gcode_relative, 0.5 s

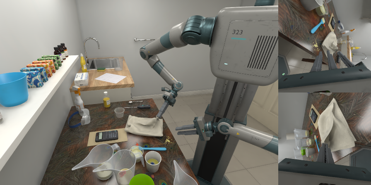R 108 -380 895, 78 -14 -62, -60 14 -79, 2. L 161 -217 881, 8 -86 -50, -4 -51 86, 20. Camera 862 -38 1508, -73 -50 -46, -56 83 0

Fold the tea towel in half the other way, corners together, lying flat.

T1 G91 G1 X-18.2 Y-0.1 Z-20.5 A-1.0 B-5.3 C-13.3 S0.4
T2 G91 G1 X0.4 Y0.5 Z0.3
